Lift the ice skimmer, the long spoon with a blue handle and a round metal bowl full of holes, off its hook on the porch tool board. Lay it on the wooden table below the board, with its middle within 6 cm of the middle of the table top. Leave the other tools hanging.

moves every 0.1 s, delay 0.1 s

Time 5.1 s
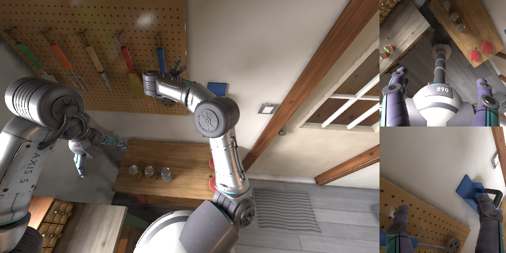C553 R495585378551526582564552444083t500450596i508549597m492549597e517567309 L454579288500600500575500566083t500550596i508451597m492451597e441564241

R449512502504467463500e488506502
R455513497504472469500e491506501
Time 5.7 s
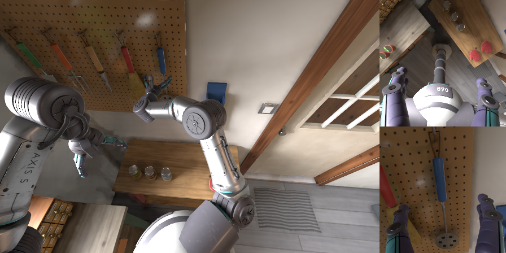C553 R469592378507500600600500493083t500450596i508549597m492549597e511570310 L454579288500600500575500566083t500550596i508451597m492451597e442564241

hold
hold
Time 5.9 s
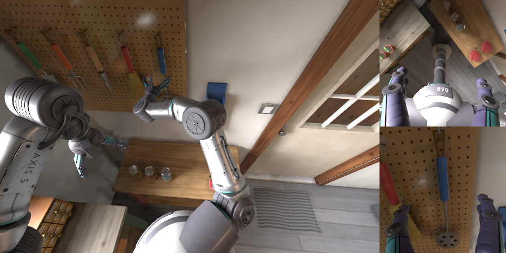C553 R469592378506500600600500494083t500450596i508549597m492549597e511570310 L454579288500600500575500566083t500550596i508451597m492451597e441564241

hold
hold
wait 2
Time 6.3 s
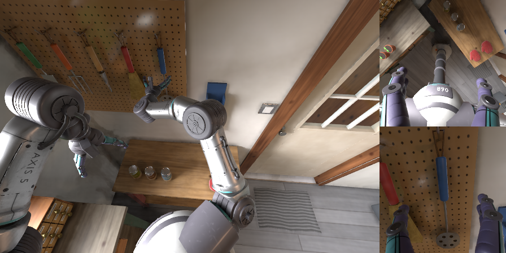C553 R469592378506500600600500494083t500450596i508549597m492549597e511570310 L454579288500600500575500566083t500550596i508451597m492451597e441564241

R501499499
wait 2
R500501506t500501500i500499500m500499500
R501503513t500505500i500495500m500495500
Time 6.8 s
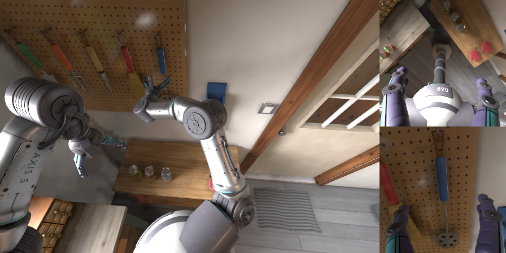C553 R469592378506500600600500494083t500450596i508549597m492549597e511570310 L454579288500600500575500566083t500550596i508451597m492451597e441564241

R502505522t500508500i500492500m500492500
R502507530t500510500i500490500m500490500
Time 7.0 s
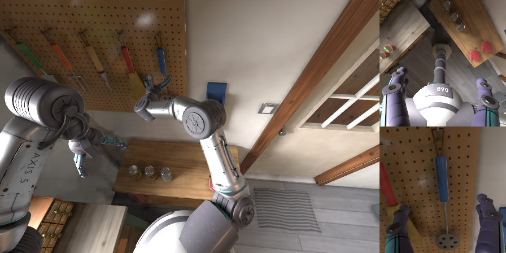C553 R469593382506500600600500494081t500453596i508546597m492546597e510573312 L454579288500600500575500566083t500550596i508451597m492451597e441564241

R502508536t500510500i500490500m500490500
R502507538t500508500i500489500m500489500
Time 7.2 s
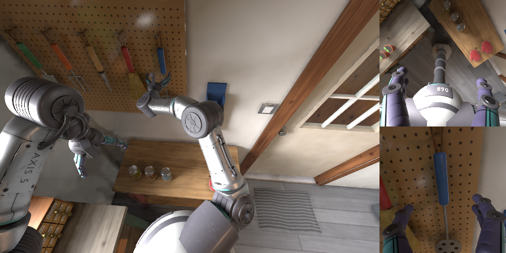C553 R469595389506500600600500494069t500459596i508540597m492540597e508578315 L454579288500600500575500566083t500550596i508451597m492451597e441564241

R502504533t500507500i500490500m500490500
R502501526t500506500i500496500m500496500
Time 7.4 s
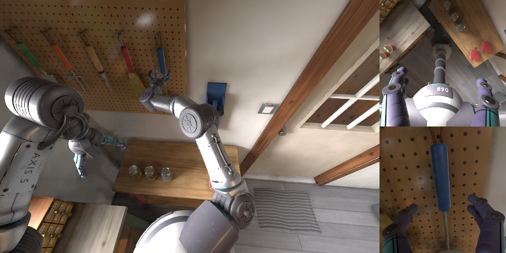C553 R470596395506500600600500494060t500463596i508535597m492535597e507581317 L454579288500600500575500566083t500550596i508451597m492451597e441564241

R502499518t500506500i500497500m500497500
R501499512t500506500i500492499m500492499
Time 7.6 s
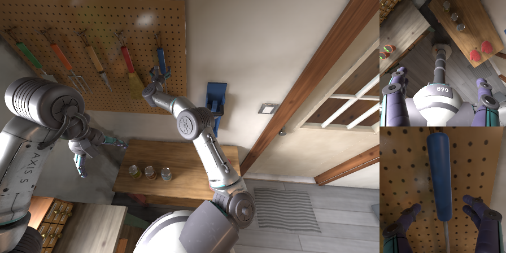C553 R470596402506500600600500494051t500468596i508530597m492530597e505589319 L454579288500600500575500566083t500550596i508451597m492451597e441564241

R501500506t500496500i500499500m500499500
R500500502t500498500i500500499m500500499
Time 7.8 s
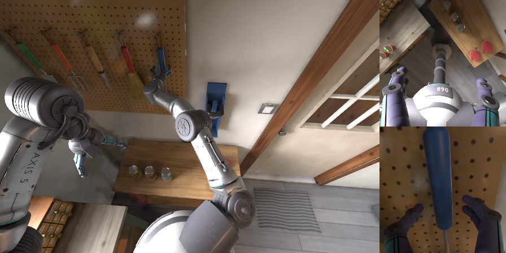C553 R470596405506500600600500494044t500471597i508527597m492527597e504591320 L454579288500600500575500566083t500550596i508451597m492451597e441564241

Rt500500499i500501500m500501500
R500499499500501500500i500501500m500501500
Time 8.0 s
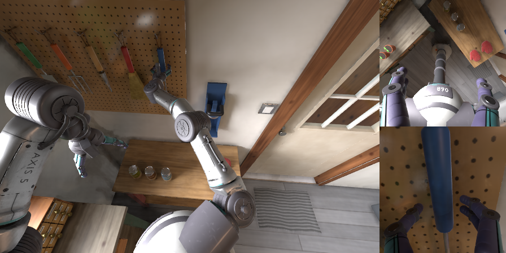C553 R470596405506500600600500494048t500468597i508527597m492527597e504591320 L454579288500600500575500566083t500550596i508451597m492451597e441564241

hold
Rt500501500
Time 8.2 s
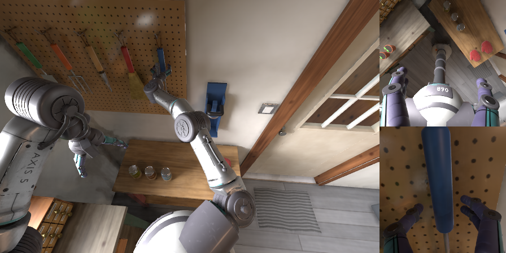C553 R470596405506500600600500494046t500470596i508528597m492528597e503591320 L454579288500600500575500566083t500550596i508451597m492451597e441564241

Rt500502500i500498500m500498500
Rt500505500i500494500m500494500
Rt500508500i500491500m500491500
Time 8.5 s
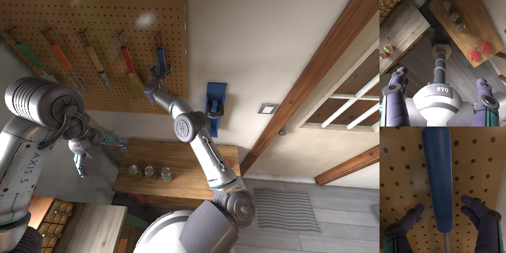C553 R470596405507500600600500493045t500471596i508527597m492527597e503591320 L454579288500600500575500566083t500550596i508451597m492451597e441564241

Rt500510500i500489500m500489500
Rt500509500i500495500m500495500
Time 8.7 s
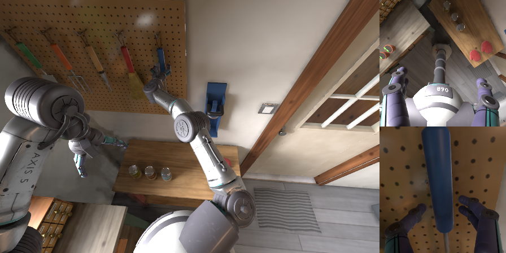C553 R470596405507500600600500493035t500476596i508522597m492522597e503591320 L454579288500600500575500566083t500550596i508451597m492451597e441564241

Rt500512497i500491498m500491498
Rt500501500i500499500m500499500
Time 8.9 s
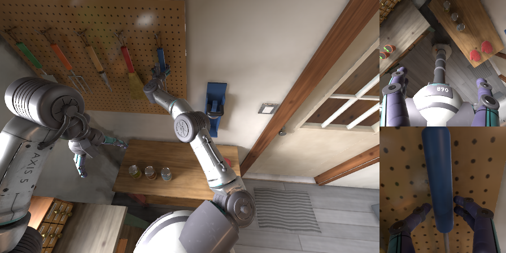C553 R470596405507500600600500493025t500482596i508518597m492518597e503591320 L454579288500600500575500566083t500550596i508451597m492451597e441564241

Rt500502500i500497500m500497500
Rt500518492i500485495m500485495
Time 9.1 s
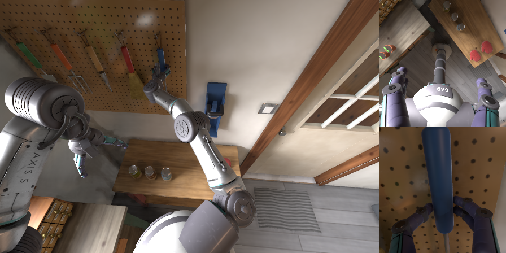C553 R470596405507500600600500493024t500482596i508518597m492518597e503591320 L454579288500600500575500566083t500550596i508451597m492451597e441564241

Rt500532480i500474488m500474488
Rt500534474i500471484m500471484
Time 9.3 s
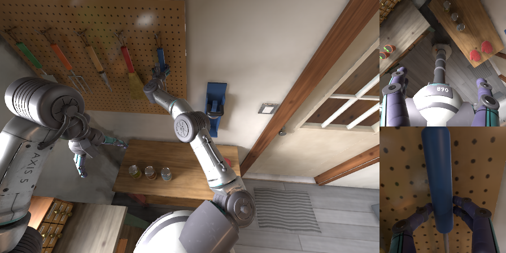C553 R470596405507500600600500493021t500484595i508516597m492516596e503591320 L454579288500600500575500566083t500550596i508451597m492451597e441564241

R500495498t500531478i500473486m500473486
R500490495t500529480
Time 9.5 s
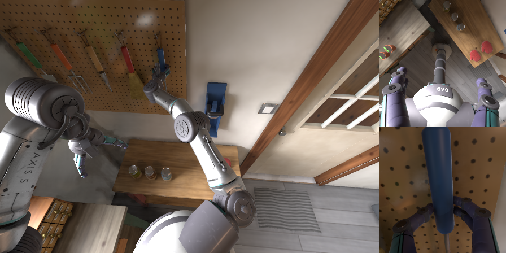C553 R470595404507500600600500493019t500485595i508516596m492516596e504591319 L454579288500600500575500566083t500550596i508451597m492451597e441564241

R500488491t500528482i500474487m500474487
R500488488t500528483i500475488m500475488
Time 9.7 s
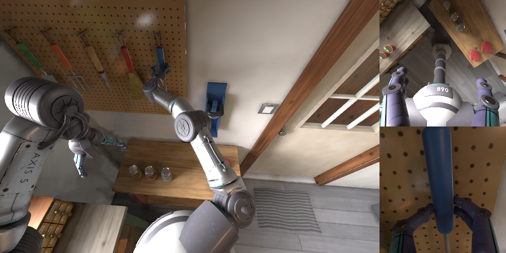C553 R470593403507500600600500493019t500485595i508516596m492516596e505588319 L454579288500600500575500566083t500550596i508451597m492451597e442564241

R500488486t500527483
R499489485i500476488m500476488
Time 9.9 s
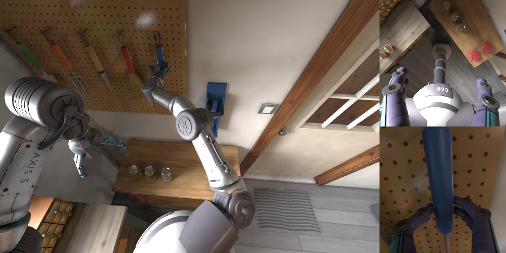C553 R470591401507500600600500493019t500485595i508516596m492516596e505586318 L454579288500600500575500566083t500550596i508451597m492451597e441564241

R499491482
R498493478t500527484
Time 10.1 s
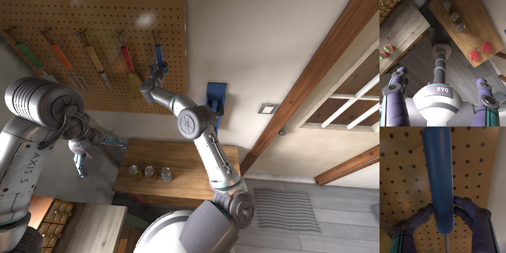C553 R470589396507500600600500493019t500485595i508516596m492516596e507580316 L454579288500600500575500566083t500550596i508451597m492451597e441564241

R497498469
R493504461
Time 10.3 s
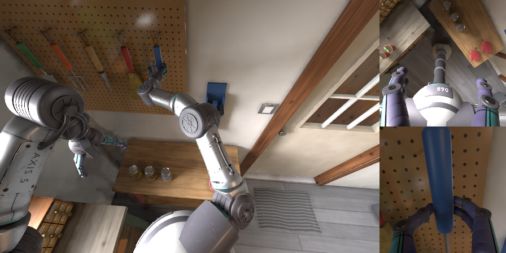C553 R469588390507500600600500493019t500485595i508516596m492516596e509576314 L454579288500600500575500566083t500550596i508451597m492451597e441564241

R486517465
R479530475
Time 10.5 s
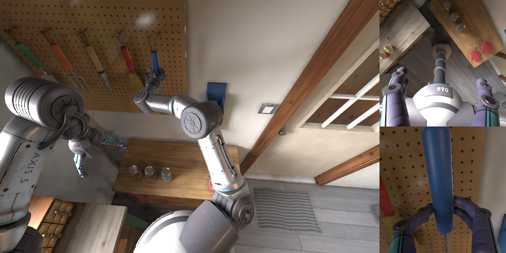C553 R467590384507500600600500493019t500485595i508516596m492516596e509574312 L454579288500600500575500566083t500550596i508451597m492451597e441564241

R475538484
R474541490
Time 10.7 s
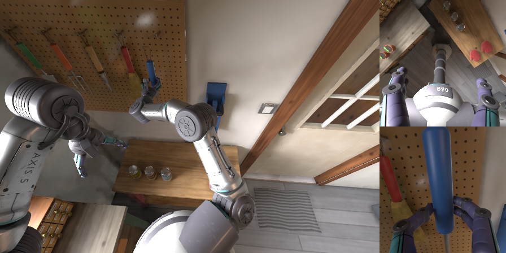C553 R463597379507500600600500493019t500485595i508516596m492516596e506575311 L454579288500600500575500566083t500550596i508451597m492451597e441564241

R474542491
R475541491501499500500
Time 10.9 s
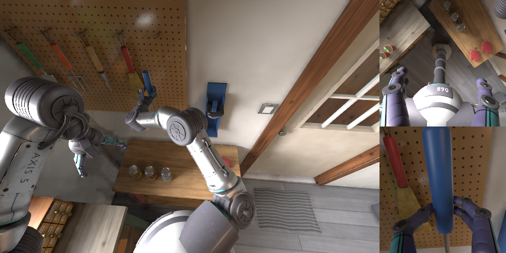C553 R456609377507500600600500493019t500485595i508516596m492516596e497583311 L454579288500600500575500566083t500550596i508451597m492451597e442564241

R476538491
R478535492t500526485i500476489m500476489
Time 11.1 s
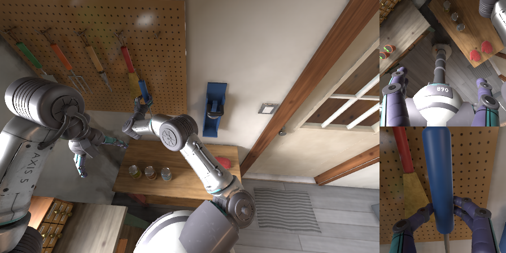C553 R450617375506499600600500494019t500485595i508516596m492516596e492591311 L454579288500600500575500566083t500550596i508451597m492451597e441564241

R483527494
R489517496
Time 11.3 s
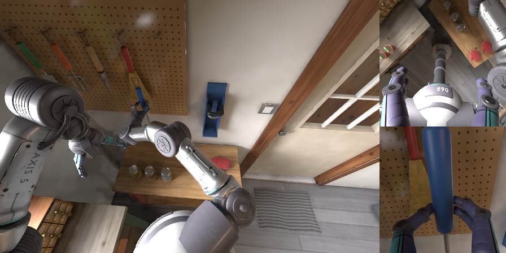C553 R446624373506499600600500494019t500485595i508516596m492516596e488597310 L454579288500600500575500566083t500550596i508451597m492451597e442564241

R495508498
hold
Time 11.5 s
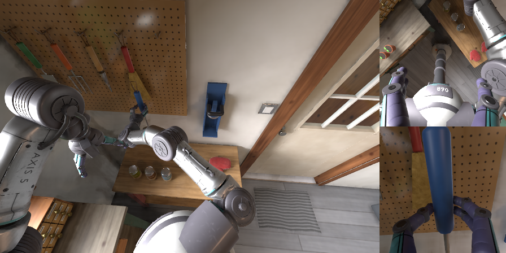C553 R445626373506499600600500494019t500485595i508516596m492516596e487600309 L454579288500600500575500566083t500550596i508451597m492451597e442564241

hold
hold
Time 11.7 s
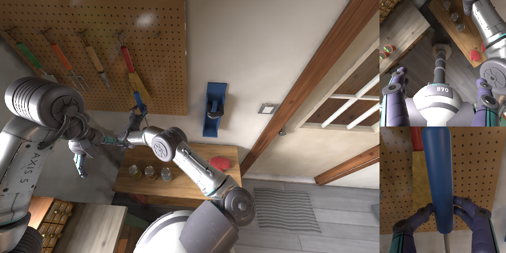C553 R445626373506499600600500494019t500485595i508516596m492516596e487600309 L454579288500600500575500566083t500550596i508451597m492451597e441564241

R501500499 L500500499
R501503499e500503500 L500503499e500503500
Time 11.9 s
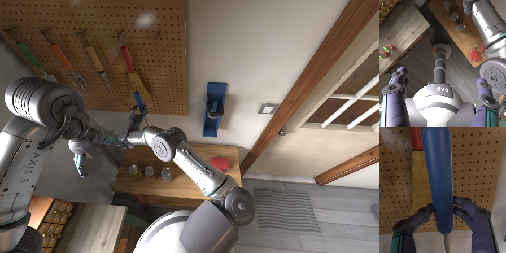C553 R445626373506499600600500494019t500485595i508516596m492516596e487600309 L454579288500600500575500566083t500550596i508451597m492451597e441564241

R500507500e500508500 L501507499e500508500
R500511500e500512500 L501512499e500513500
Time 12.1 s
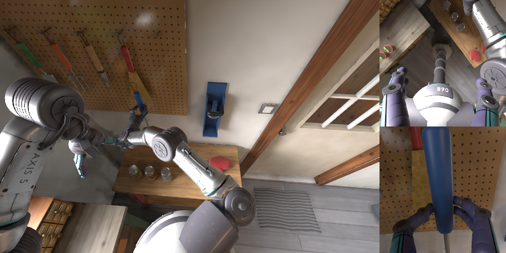C553 R445626373506499600600500494019t500485595i508516596m492516596e487599309 L454579288500600500575500566083t500550596i508451597m492451597e441563241

R500515499e500515500 L500516500e500516500
R500519499e500519500 L500519500e500519500
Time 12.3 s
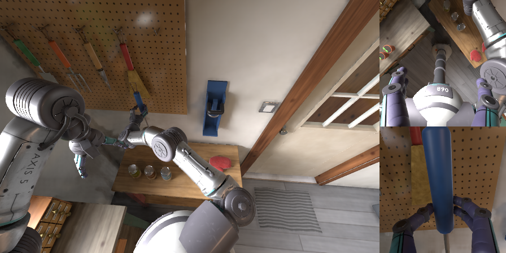C553 R445626373506499600600500494019t500485595i508516596m492516596e487599309 L454579288500600500575500566083t500550596i508451597m492451597e441563241

R500522500e499522500 L500522499e498520499
R500525500e499524500 L500526499e496521498
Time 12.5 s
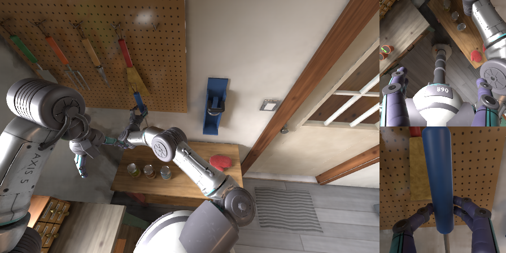C553 R445627373506499600600500494019t500485595i508516596m492516596e487599309 L454579288500600500575500566083t500550596i508451597m492451597e441563241

R500524499e500523500 L500524499e497521499
R501520499e500520500 L500521499e500521500
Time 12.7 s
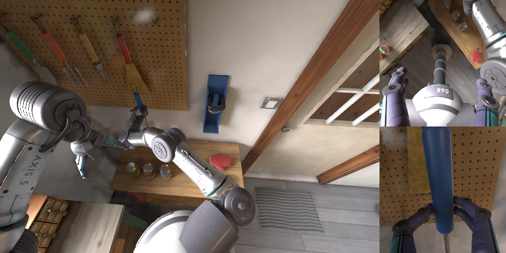C553 R445628373506499600600500494019t500485595i508516596m492516596e486600309 L454581288500600500575500566083t500550596i508451597m492451597e440563241

R501520500e500521500 L501521500e500521500
R500519500e500520500 L501520500e501521501
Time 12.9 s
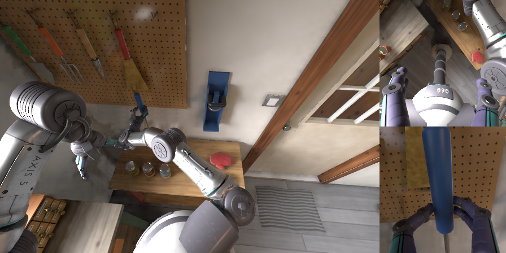C553 R445628373506499600600500494019t500485595i508516596m492516596e487601309 L454581288500600500575500566083t500550596i508451597m492451597e440564241

R500519500e500520500 L500519499e500521500
R500521499e500521500 L500520499e500521500
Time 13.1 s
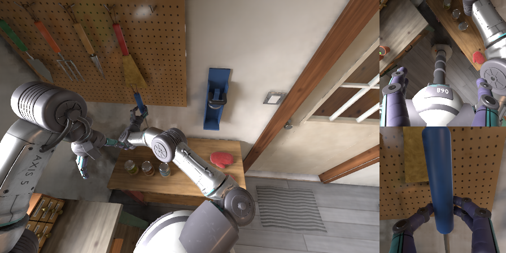C553 R445628373506499600600500494019t500485595i508516596m492516596e486600309 L454581288500600500575500566083t500550596i508451597m492451597e440563241

R500520499e500520500 L500520499e500521500
R501520500e500520500 L501521500e500521500
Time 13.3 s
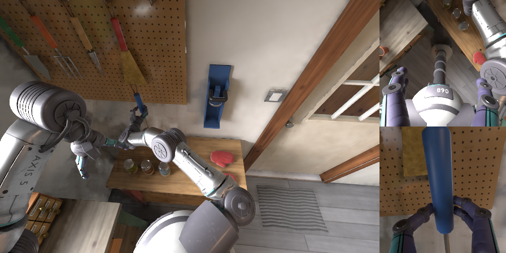C553 R445628373506499600600500494019t500485595i508516596m492516596e487601309 L454580288500600500575500566083t500550596i508451597m492451597e440564241

R501519500e500520500 L501520500e500520500
R500519500e500520500 L500519499e500520500
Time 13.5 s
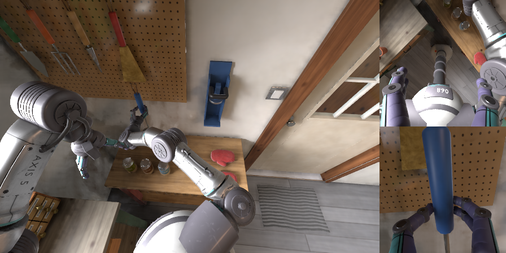C553 R445628373506499600600500494019t500485595i508516596m492516596e486601309 L454581288500600500575500566083t500550596i508451597m492451597e440564241

R500519499e500520500 L500519499e501520500
R500520499e500521500 L500521499e500521500
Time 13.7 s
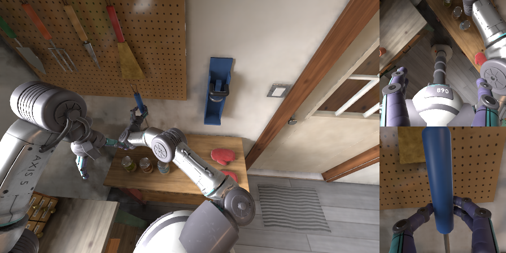C553 R445628373506499600600500494019t500485595i508516596m492516596e486600309 L454581288500600500575500566083t500550596i508451597m492451597e440563241

R501520500e500520500 L501520500e501521500
R501521500e500521500 L501521500e500521500
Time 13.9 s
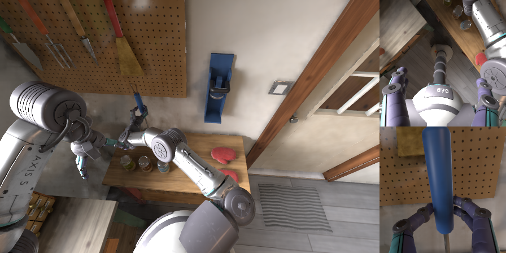C553 R445628373506499600600500494019t500485595i508516596m492516596e487601309 L454580288500600500575500566083t500550596i508451597m492451597e440564241

R500519499e500520500 L500520500e500521500
R500520500e500521500 L500520499e499521500
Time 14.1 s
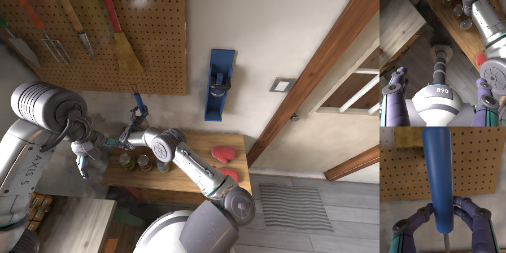C553 R445628373506499600600500494019t500485595i508516596m492516596e486601309 L454581288500600500575500566083t500550596i508451597m492451597e440564241

R500519500t500525486e500520500 L500520499e500520500
R500519499e500520500 L500520499e500520500
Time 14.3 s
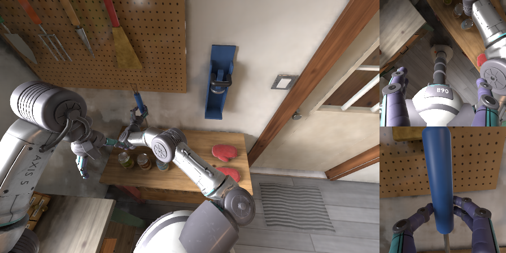C553 R445628373506499600600500494020t500485595i508516596m492516596e486601309 L454581288500600500575500566083t500550596i508451597m492451597e440564241

R500519499e500520500 L501520500e501520500
R501520500e500520500 L501520500e500520500
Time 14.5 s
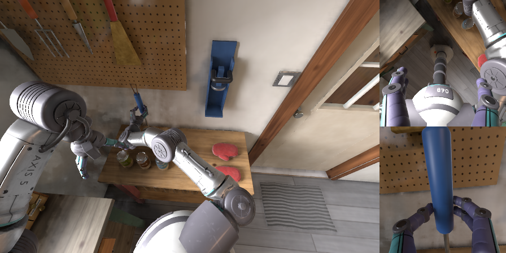C553 R445628373506499600600500494020t500485595i508516596m492516596e486601309 L454581288500600500575500566083t500550596i508451597m492451597e440564241

R501519500e500520500 L500519499e500520500
R500519500e500520500 L500519499e500521500
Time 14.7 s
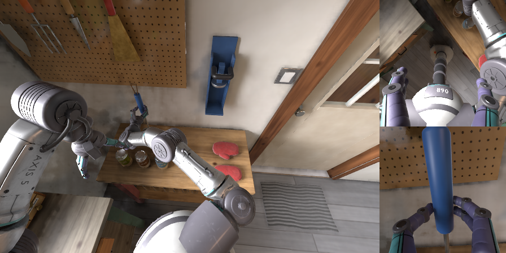C553 R445628373506499600600500494020t500485595i508516596m492516596e486601309 L454581288500600500575500566083t500550596i508451597m492451597e440564241

R500520499e500521500 L500521500e500521500
R500521499e500521500 L500521500e500521500
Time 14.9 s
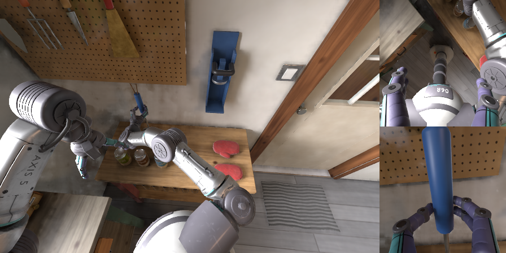C553 R445628373506499600600500494020t500485595i508516596m492516596e486601309 L454581288500600500575500566083t500550596i508451597m492451597e440564241

R500520500e500521500 L500520499e500521500
R500519500e500520500 L501519499e501521500
